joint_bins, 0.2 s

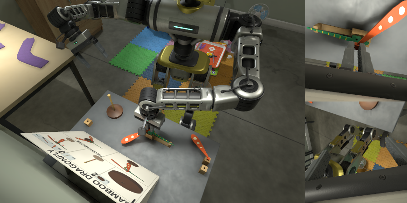R joints 131 113 -113 123 -62 98 -172, 258 -348 1016, 5 56 -83, 24 -81 -54, 109. L joints 85 9 -97 85 85 -81 67, 429 -26 878, 0 0 -100, -17 -99 0, 9. Torso joints 405. Base. Camera 726 102 1526, -54 -21 -82, -34 94 -1

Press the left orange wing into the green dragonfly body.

128 128 128 128 128 128 128 253 126 127 127 126 126 130 128 0 128 128 128 128
